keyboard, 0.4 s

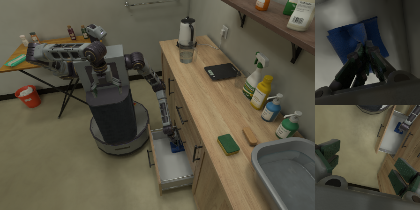R -286 582 706, 0 100 0, 98 0 18, 112. L 102 1411 944, 35 94 3, 93 -35 6, 5. Camera 1578, -4 69 72, 100 6 0

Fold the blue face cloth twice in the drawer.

L> d7 f18 k1 j1 z21
